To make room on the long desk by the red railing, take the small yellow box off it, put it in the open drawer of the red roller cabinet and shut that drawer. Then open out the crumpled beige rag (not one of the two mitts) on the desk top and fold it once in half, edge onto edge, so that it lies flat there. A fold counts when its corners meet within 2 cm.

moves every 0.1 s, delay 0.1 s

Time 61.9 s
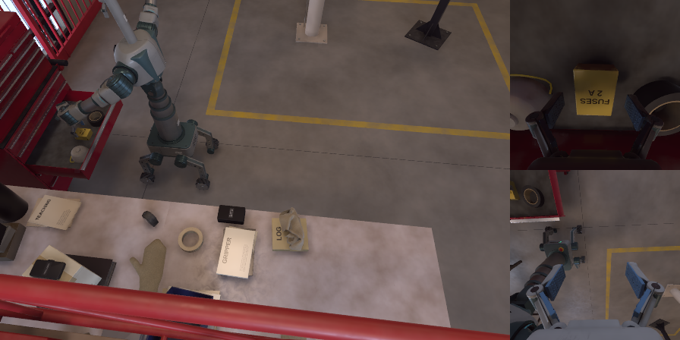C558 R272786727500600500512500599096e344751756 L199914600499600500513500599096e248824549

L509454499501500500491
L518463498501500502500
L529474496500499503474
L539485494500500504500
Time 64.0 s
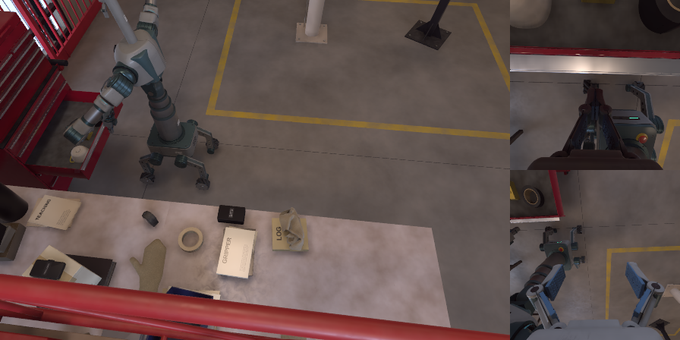C558 R272786727500600500512500599096e344751756 L257910593476597503513500599000e262826518

L493510500500500501500
L485513501500500503500
L476512502501500504500
L466509504501500506500e493499510
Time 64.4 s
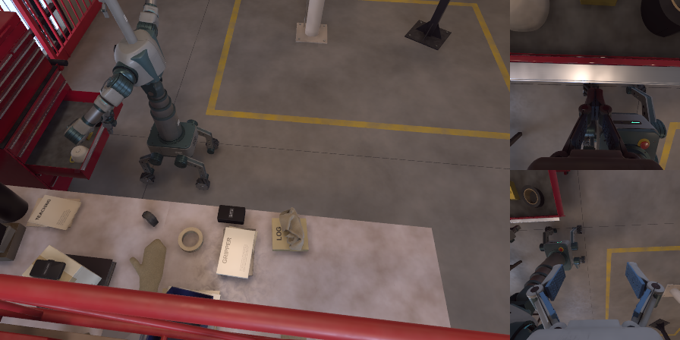C558 R272786727500600500512500599096e344751756 L253914593474597503513500599000e262827519

L459505505501500507500
L456501505501500508500
L452499504501500509500
L451498505502500509500
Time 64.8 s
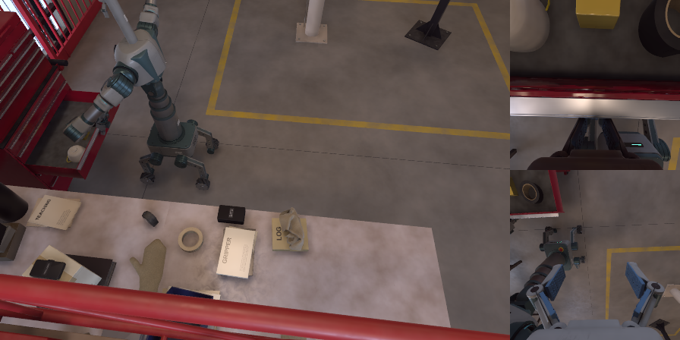C558 R272786727500600500512500599096e344751756 L237917595465594504513500599000e259827524

L451497505502500509500
L453497505501500509500
L453497505501500510500
L454497505501500510500
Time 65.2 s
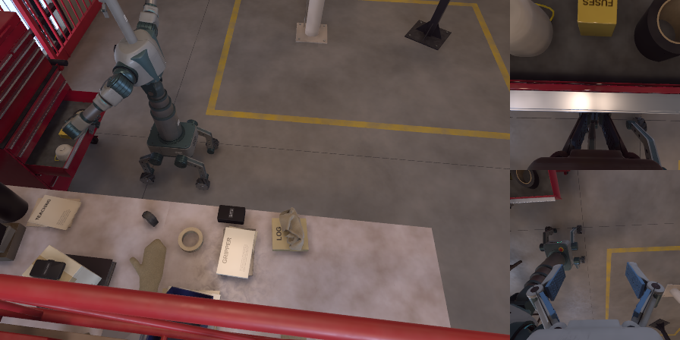C558 R272786727500600500512500599096e344751756 L217917598454588506513500599000e256827528

L454497505501500510500
L454497505501500509500
L454497505502500509500
L455498505501500509500
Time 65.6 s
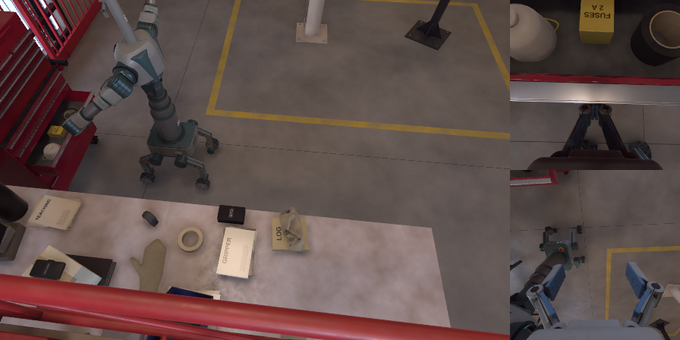C558 R272786727500600500512500599096e344751756 L196917600442581507512500599000e254828535

L458498505501500508500
L462498504501500506500
L467498503501500504500
L473498502
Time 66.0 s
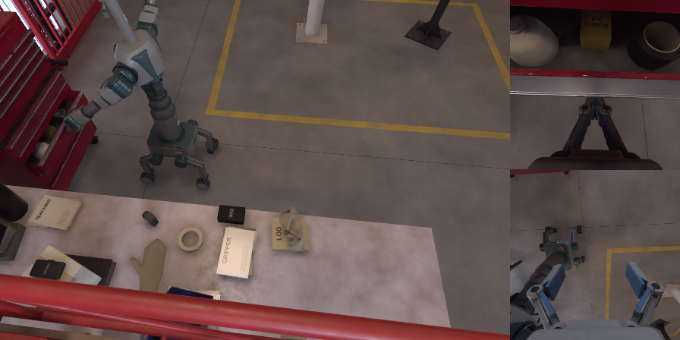C558 R272786727500600500512500599096e344751756 L176916603433574509513500599000e251830547

L478498502
L485498501
L491499501
L497499500
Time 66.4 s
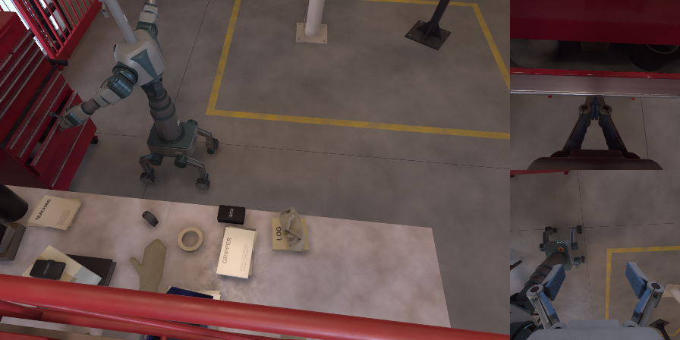C558 R272786727500600500512500599096e344751756 L167916604432573509513499599000e250830553

hold
hold
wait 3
L502499499
hold
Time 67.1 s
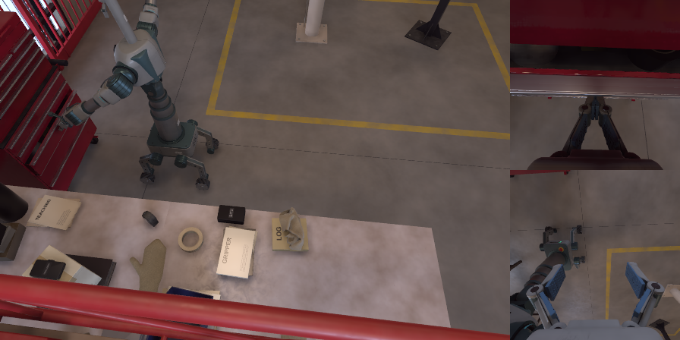C558 R272786727500600500512500599096e344751756 L166916605432573509513499599000e250830554

hold
hold
L500499499
L499499500
L498498500
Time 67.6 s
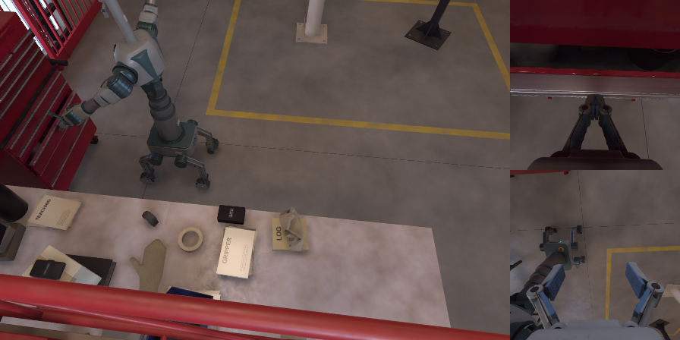C558 R272786727500600500512500599096e344751756 L166916604432573509513499599000e250830554

L496498500
L494497500
L494497500
L494497500
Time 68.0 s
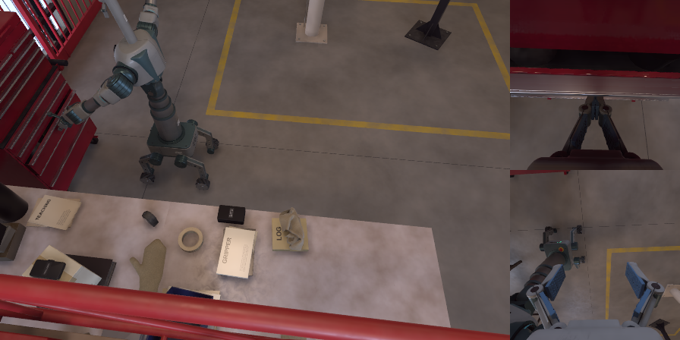C558 R272786727500600500512500599096e344751756 L164916605432573509513499599000e250830556

L495498500
L495498500
L495498500
L495498500
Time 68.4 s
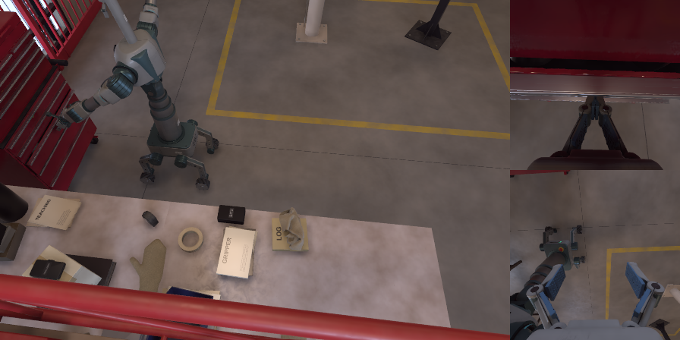C558 R272786727500600500512500599096e344751756 L162916605432573509513499599000e250830559

L495498500
L495498500
L496498500
L496498500
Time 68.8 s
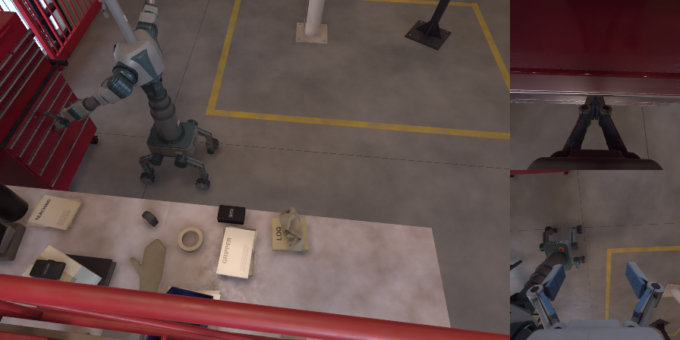C558 R272786727500600500512500599096e344751756 L159916606432573509513499599000e250830563

L496498499
L502498499
hold
hold
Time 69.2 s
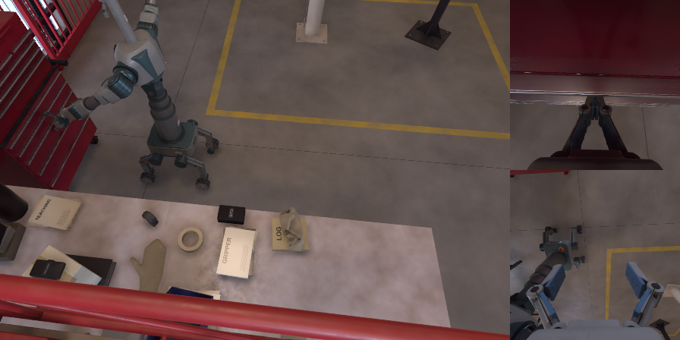C558 R272786727500600500512500599096e344751756 L158916605432573509512499599000e250830565

hold
hold
hold
L507495498500500498500
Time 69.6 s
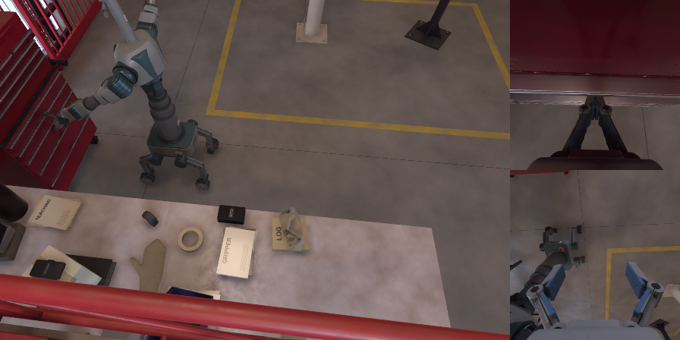C558 R272786727500600500512500599096e344751756 L158916606432573509513499599000e250830564

L513490498501501496500
L522483497502502494500
L530477496503503491500
L539473495503503488500
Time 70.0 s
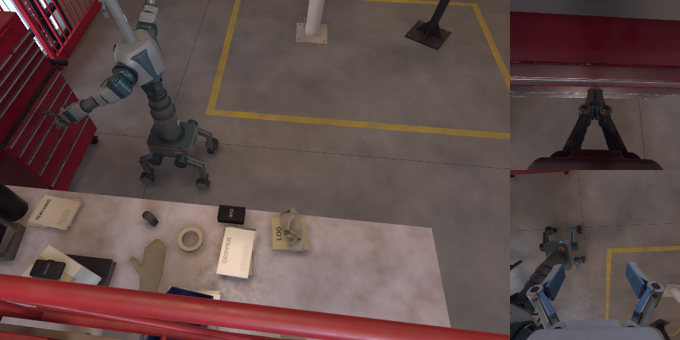C558 R271786727500600500512500599096e344751756 L165912605437577511514497599000e248827555

L545469495504503486500
L546466496504503485500
L543464498504503485500
L540461502504502485500
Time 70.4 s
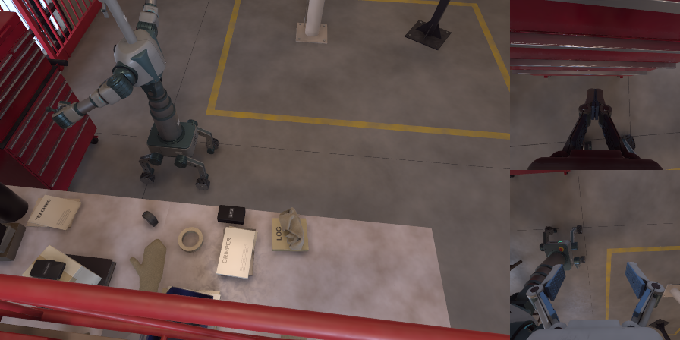C558 R272786727500600500512500599096e344751756 L183899603454587518517489598000e247815536

L536458505504501484500
L532455508505499484500
L530451510505498484500
L529451510504499484500
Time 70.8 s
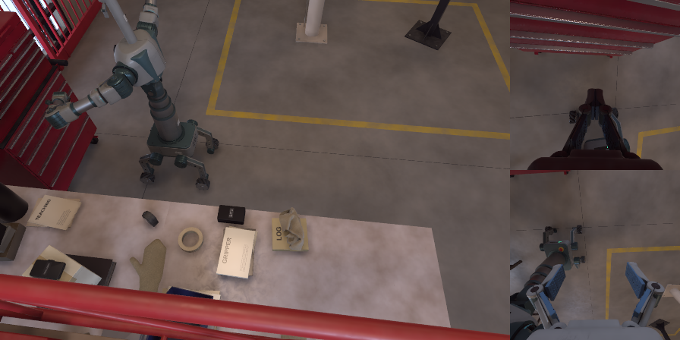C558 R272786727500600500512500599096e344751756 L198881605473593523513480597000e248804526

L529450510504499484500
L530451510504498484500e499478496
L530451510505498484500
L528450511505498484500
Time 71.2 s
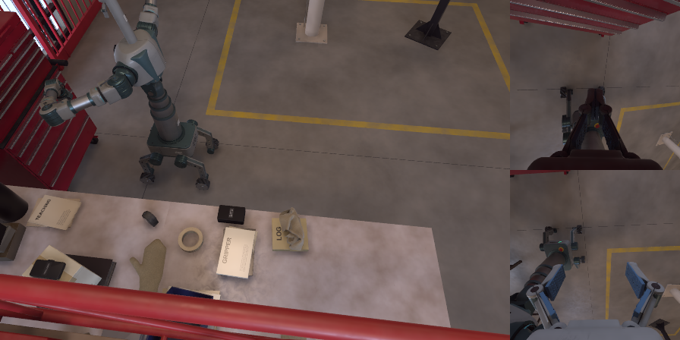C558 R272786727500600500512500599096e344751756 L210861610493596528505472596000e248794523

L528450512505498484514
L526450516507498485507
L522452520509497487515
L518452525510496489500e496489507
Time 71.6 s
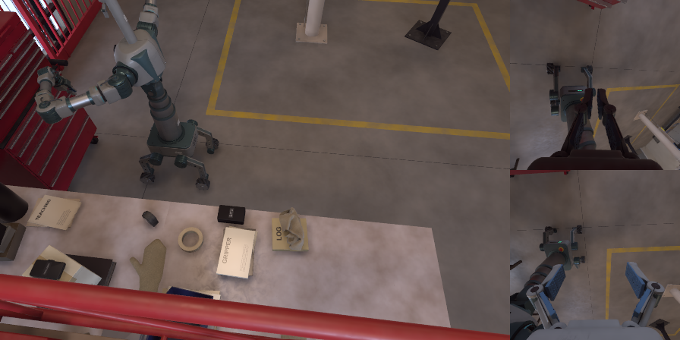C558 R272786727500600500512500599096e344751756 L221841616512592537495464593005e248788522

L515453529512496491521e495490510
L513453532514495492500
L512455533514495493512
L511459530513495494500
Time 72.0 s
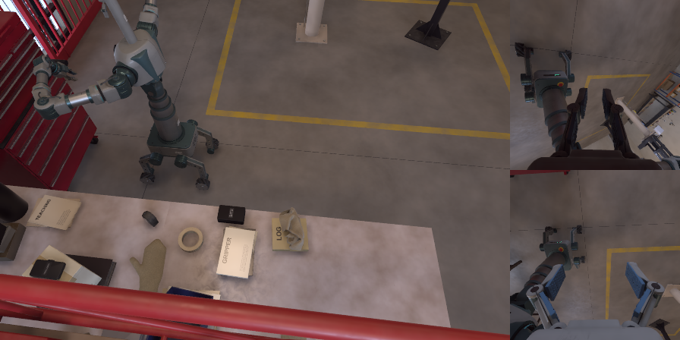C558 R272786727500600500512500599096e344751756 L227822628520583553484450585028e246784525

L509465525511496494500
L507474518508497496500
L505483511506498498500
L503491504
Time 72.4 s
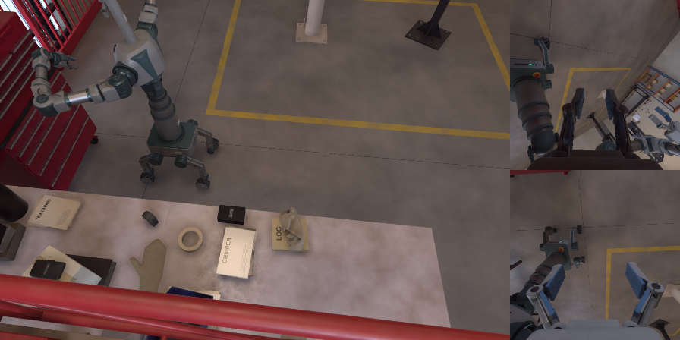C558 R272786727500600500512500599096e344751756 L231809638522573564476440576036e245783528

L501496500
hold
hold
hold
B497502502
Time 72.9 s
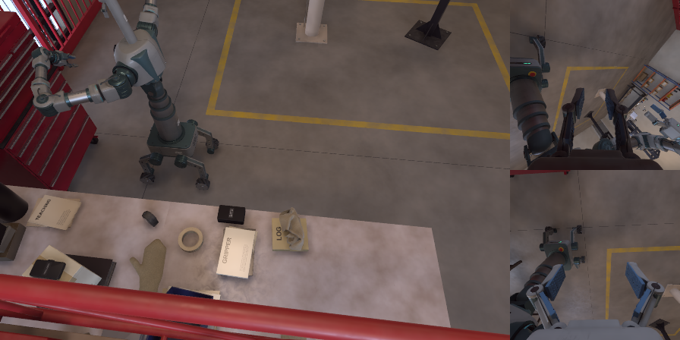C558 R272786727500600500512500599096e344751756 L231808639522572566475439575036e245783528

B493504506
B487508510
B482511514
B477514517
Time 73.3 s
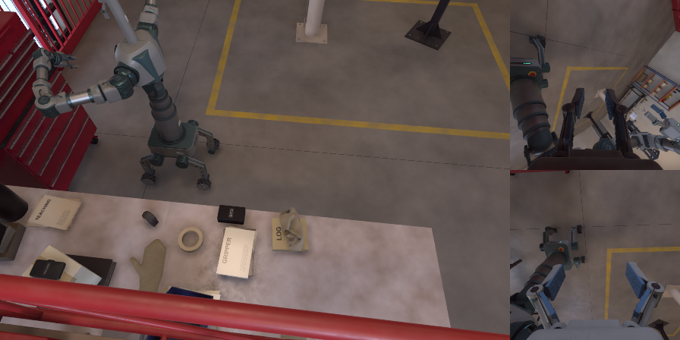C558 R272787725500600499511501599096e344751754 L233808636521572566474439575036e249783525

B472517521
B466519525
B462521529
B458524532
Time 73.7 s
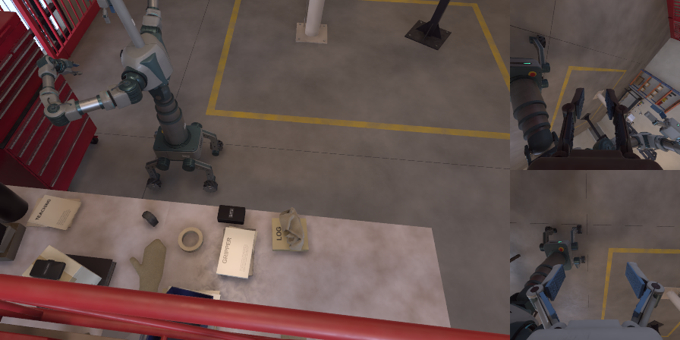C558 R277787711500600500505500600096e347750745 L243808620517572567469439573036e266783510

B453526535
B449528538
B446530541
B444532543
